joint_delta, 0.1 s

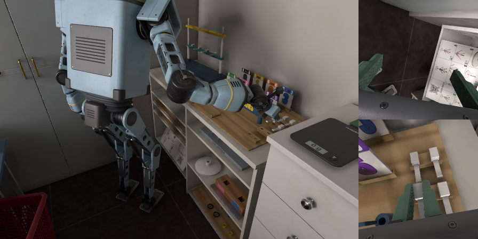R joints -40 33 60 89 80 -37 -24, 123 -780 843, 58 -40 -71, -56 -83 0, 15. L joints 1 25 -48 45 -137 -22 -114, 132 298 441, 55 -22 -80, 66 -48 58, 110. Torso joints 475. Base. Camera -882 -819 1435, 74 39 -55, 45 -89 -3

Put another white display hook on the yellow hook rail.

R495501505506499497505485 B500500500
